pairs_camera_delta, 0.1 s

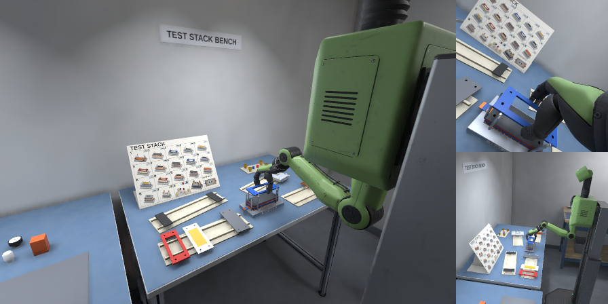R 158 160 940, -6 92 39, -53 -35 77, 53, tips 14 13 124, 23 81 125, 7 81 126, -10 43 56. Base. Camera 559, 1 -95 -32

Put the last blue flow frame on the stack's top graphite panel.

position x=+0 y=+5 z=+1 rotation rx=+2.4 ry=-0.5 rz=+1.4 grip=-15 thumb thumb_x=+0 thumb_y=+15 thumb_z=-2 index index_x=-1 index_y=-7 index_z=-1 middle middle_x=+0 middle_y=-8 middle_z=-1 ring ring_x=+0 ring_y=+0 ring_z=+0 | base forward=+0 left=+0 turn_left=+0.0
